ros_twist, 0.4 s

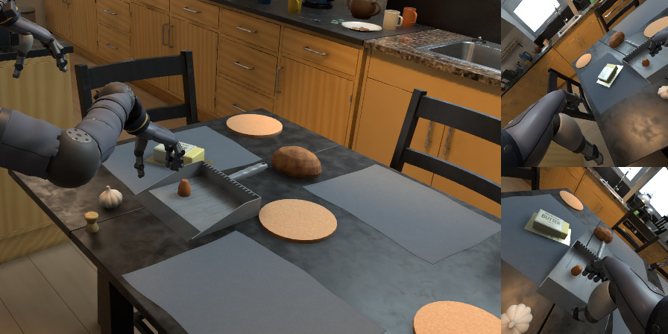R 646 -111 107, 1 0 -100, 100 4 1, 65, tips 14 7 124, 21 87 126, 4 87 125, -13 88 122, -28 89 109. L 514 209 277, 0 0 -100, -100 0 0, 96, tips 15 12 123, 21 -106 124, 4 -106 125, -13 -107 122, -28 -104 102. Camera 3 -1148 711, 61 66 -44, 76 -65 7

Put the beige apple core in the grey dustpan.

right_twist: {linear: {x: -0.233, y: -0.015, z: -0.020}, angular: {x: 0.00, y: 0.00, z: 0.00}}
right_gripper: {position: 0.066}
right_thumb: {thumb_x: 0.000, thumb_y: 0.000, thumb_z: 0.000}
right_index: {index_x: 0.000, index_y: 0.000, index_z: 0.000}
right_middle: {middle_x: 0.000, middle_y: 0.000, middle_z: 0.000}
right_ring: {ring_x: 0.000, ring_y: 0.000, ring_z: 0.000}
right_little: {little_x: 0.000, little_y: 0.000, little_z: 0.000}
left_twist: {linear: {x: 0.000, y: 0.002, z: 0.000}, angular: {x: 0.00, y: 0.00, z: 0.00}}
left_gripper: {position: 0.096}
left_thumb: {thumb_x: 0.000, thumb_y: 0.000, thumb_z: 0.000}
left_index: {index_x: 0.000, index_y: 0.000, index_z: 0.000}
left_middle: {middle_x: 0.000, middle_y: 0.000, middle_z: 0.000}
left_ring: {ring_x: 0.000, ring_y: 0.000, ring_z: 0.000}
left_little: {little_x: 0.000, little_y: 0.000, little_z: 0.000}
